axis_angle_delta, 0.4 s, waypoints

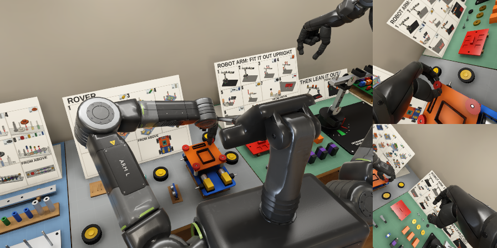R 461 -350 409, 0 0 -100, 91 42 0, 17, tips 15 24 124, 15 69 126, 6 44 74, -10 40 66, -21 40 59. L 483 -48 103, -1 1 -100, -85 53 1, 17, tips 16 -30 125, 23 -63 125, 6 -61 125, -10 -43 56, -22 -42 51. Base. Camera -156 249 758, 73 -23 -64, -30 -95 0

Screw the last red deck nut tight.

right position: 0.0 0.0 0.0; gripper: 1.8; thumb: 0.0 0.0 0.1; index: 0.0 -0.1 0.0; middle: 0.0 0.0 0.0; ring: 0.0 0.0 0.0; little: 0.0 0.0 0.1
left position: 0.0 -0.1 0.0; rotation: -0.01 0.00 -1.00 36.3; gripper: 0.3; thumb: -0.2 -1.2 -0.4; index: -0.1 0.5 -0.1; middle: 0.0 0.5 -0.3; ring: -0.1 0.0 0.1; little: 0.0 0.1 0.1
base: 0.0 0.0 0.0
